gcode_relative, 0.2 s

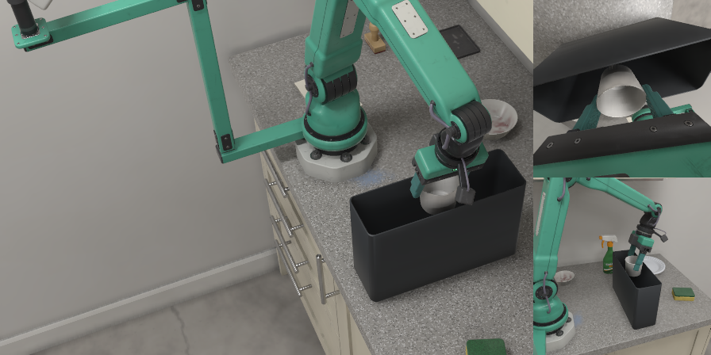R 340 65 211, -33 -6 -94, 0 -100 7, 69. Camera 1284 -429 1385, -67 14 -73, 32 94 -11

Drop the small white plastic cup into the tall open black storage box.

G91 G1 X0.1 Y0.0 Z-26.7 A0.0 B0.0 C0.0 S62.5
